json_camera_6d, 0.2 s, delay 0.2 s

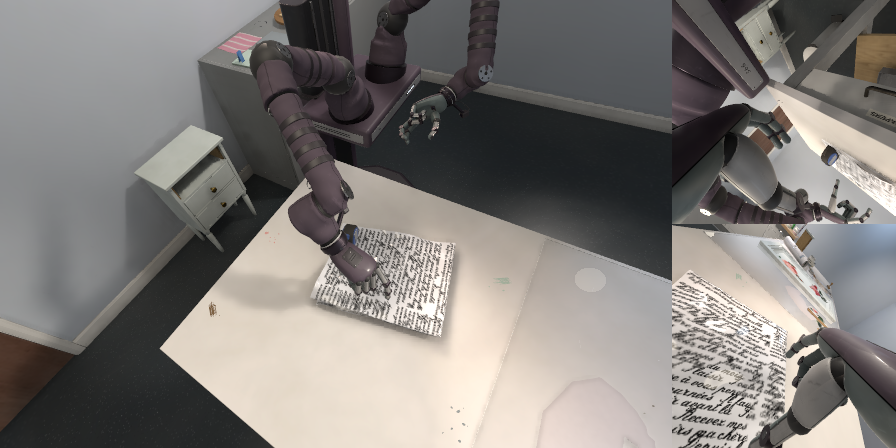R 70 151 827, 13 65 74, 82 35 -45, 82, tips 17 -24 137, 15 110 140, 6 35 80, -9 32 70, -22 32 62. L 263 -277 1037, -38 84 -40, 77 5 -63, 67, tips 15 -1 140, 24 -83 141, 6 -83 141, -9 -32 70, -22 -32 62. Camera 1754, -13 -57 -81
{"right": {"position": [0.070, 0.151, 0.827], "rotation": [0.559, -0.669, 0.490, 0.819, 0.351, -0.454], "gripper": 0.082, "thumb": [0.017, -0.024, 0.137], "index": [0.015, 0.110, 0.140], "middle": [0.006, 0.035, 0.080], "ring": [-0.009, 0.032, 0.070], "little": [-0.022, 0.032, 0.062]}, "left": {"position": [0.263, -0.277, 1.037], "rotation": [0.511, 0.546, 0.664, 0.771, 0.050, -0.634], "gripper": 0.067, "thumb": [0.015, -0.001, 0.140], "index": [0.024, -0.083, 0.141], "middle": [0.006, -0.083, 0.141], "ring": [-0.009, -0.032, 0.070], "little": [-0.022, -0.032, 0.062]}}

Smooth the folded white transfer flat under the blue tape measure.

{"right": {"position": [0.040, 0.171, 0.835], "rotation": [0.385, -0.709, 0.591, 0.916, 0.215, -0.338], "gripper": 0.082, "thumb": [0.016, -0.025, 0.137], "index": [0.015, 0.111, 0.140], "middle": [0.006, 0.035, 0.080], "ring": [-0.009, 0.032, 0.070], "little": [-0.022, 0.032, 0.062]}, "left": {"position": [0.263, -0.276, 1.037], "rotation": [0.511, 0.546, 0.664, 0.772, 0.050, -0.634], "gripper": 0.067, "thumb": [0.015, -0.001, 0.139], "index": [0.024, -0.083, 0.141], "middle": [0.006, -0.083, 0.141], "ring": [-0.009, -0.032, 0.070], "little": [-0.022, -0.032, 0.062]}}
